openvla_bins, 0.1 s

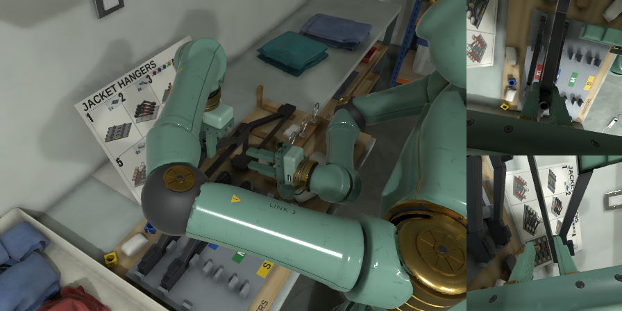R 47 7 923, -83 -25 50, -13 -77 -62, 30. L -56 -15 834, 0 72 69, 84 37 -39, 15. Base. Camera 807, -1 -72 -69

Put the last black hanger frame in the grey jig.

130 126 130 128 129 126 70 128 128 128 128 128 128 0 128 128 128
